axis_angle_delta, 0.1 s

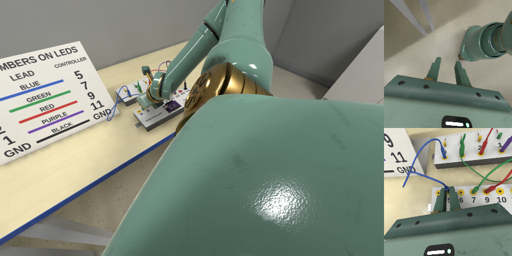R 396 -537 70, 60 -38 -71, -54 -84 0, 9. L 390 263 184, 3 -38 -93, -100 -8 0, 34. Base. Head -82 50. Camera 133 -76 493, 9 -64 -77, -99 -14 0

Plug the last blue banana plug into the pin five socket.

right position: 0.0 0.0 -0.4; rotation: -0.70 0.63 -0.33 0.1; gripper: 0.0
left position: 0.0 0.0 0.0
base: 0.0 0.0 0.0
